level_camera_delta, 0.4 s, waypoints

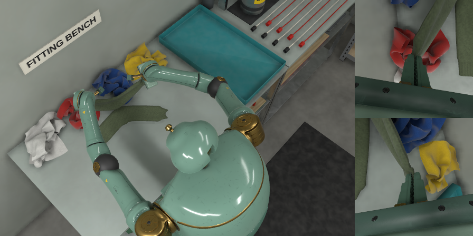R -148 1434 1026, -24 86 44, -41 -50 76, 3. L -410 1432 879, -24 87 44, 42 50 -76, 3. Base. Camera 2330, 1 87 49, 100 -1 0

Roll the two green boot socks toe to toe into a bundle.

R516518477500500500497 L512518474500500500499 B500500500
